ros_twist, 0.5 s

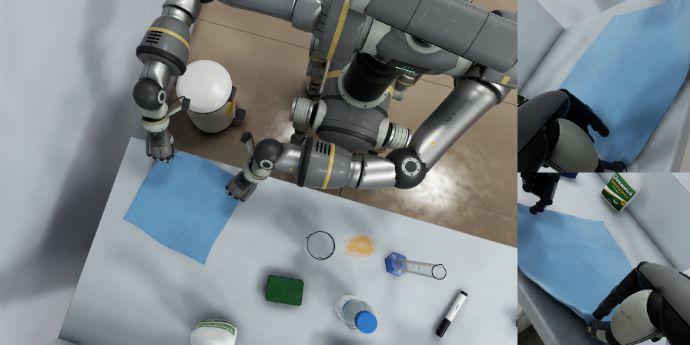R 556 -514 53, 4 1 -100, 95 32 4, 0, tips 13 31 104, 14 43 105, 5 38 55, -9 35 49, -18 35 45. L 585 -315 21, -2 1 -100, -85 53 2, 20, tips 13 -17 105, 13 -61 106, 5 -37 62, -8 -34 56, -18 -33 49. Camera 706 -226 1059, -17 -5 -99, -28 96 0

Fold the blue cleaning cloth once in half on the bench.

right_twist: {linear: {x: -0.004, y: 0.008, z: 0.000}, angular: {x: 0.00, y: 0.00, z: 0.00}}
right_gripper: {position: 0.000}
right_thumb: {thumb_x: 0.000, thumb_y: 0.000, thumb_z: 0.000}
right_index: {index_x: 0.000, index_y: 0.000, index_z: 0.000}
right_middle: {middle_x: 0.000, middle_y: 0.000, middle_z: 0.000}
right_ring: {ring_x: 0.000, ring_y: 0.000, ring_z: 0.000}
right_little: {little_x: 0.000, little_y: 0.000, little_z: 0.000}
left_twist: {linear: {x: 0.026, y: -0.007, z: 0.010}, angular: {x: -0.01, y: -0.03, z: 0.00}}
left_gripper: {position: 0.014}
left_thumb: {thumb_x: 0.000, thumb_y: -0.003, thumb_z: -0.001}
left_index: {index_x: 0.000, index_y: 0.001, index_z: 0.000}
left_middle: {middle_x: 0.000, middle_y: 0.000, middle_z: 0.002}
left_ring: {ring_x: 0.000, ring_y: 0.000, ring_z: 0.000}
left_little: {little_x: 0.000, little_y: 0.000, little_z: 0.000}
